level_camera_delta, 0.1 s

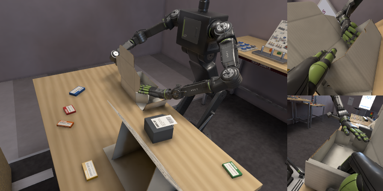R -47 691 1310, 45 89 6, 46 -17 -87, 6, tips 17 25 124, 21 46 124, 4 46 125, -12 57 120, -27 60 108. L 54 711 1091, -45 84 29, 77 53 -35, 31, tips 58 -102 75, 27 -143 97, 4 -154 102, -18 -145 97, -34 -121 88. Base. Camera 729, 2 53 85, 100 -3 0

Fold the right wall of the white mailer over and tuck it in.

R500500500500500500494t500532487i497479489m502489493r500498499l500501500 L501499500500500499499t499499499i500500500m500500500r499499499l496498497 B500500500
